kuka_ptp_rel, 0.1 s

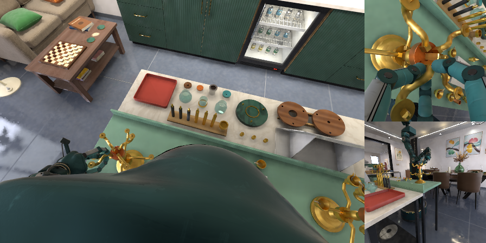R joints -99 19 105 -34 -102 160, 163 367 1007, 59 -32 -74, -8 -94 34, 8, tips 0 -8 153, 17 10 152, -8 5 153. Torso joints 764. Base. Camera 91 18 1639, 44 13 -89, 28 -96 0

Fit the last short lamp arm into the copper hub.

PTP_REL {A1 -0.07, A2 -0.10, A3 -0.12, A4 0.00, A5 0.16, A6 0.18}
GRIP(0.0)
